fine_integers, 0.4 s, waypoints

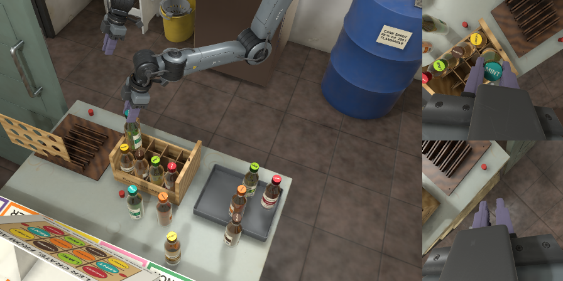R 406 -252 1124, 39 -8 -92, -21 -98 0, 15. L 545 77 1145, 31 -12 -94, -35 -94 0, 29. Base. Camera 968 823 2134, -45 -40 -80, -73 68 6
40634,-25224,112447,30203,-3168,6340,1480,54452,7680,114514,29884,-5408,5123,2858,0,0,0

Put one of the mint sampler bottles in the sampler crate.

40676,-25222,112463,30204,-3166,6346,1480,54594,7523,109013,29903,-5283,5260,1832,14,-1,-2
